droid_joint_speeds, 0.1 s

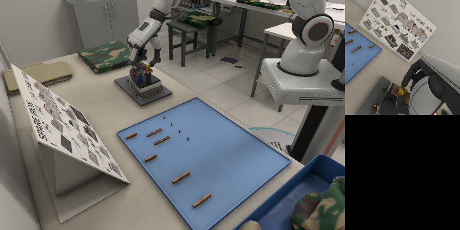R joints 0 28 93 30 42 -80, 719 104 129, 0 0 -100, 76 65 0, 14, tips 23 41 154, 26 89 157, 9 64 99, -14 59 88, -31 58 79. Torso joints 466. Base. Camera 537 955 551, 7 -79 -61, -100 -8 -2

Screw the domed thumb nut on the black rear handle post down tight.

[0.00, 0.00, 0.00, 0.00, 0.00, 0.00, 0.93, -0.048, 0.028, 0.000, 0.046, -0.025, 0.000, 0.000, 0.000, 0.000, 0.000, 0.000, 0.000, 0.000, 0.000, 0.000, 0.000, 0.000, 0.000, 0.00]
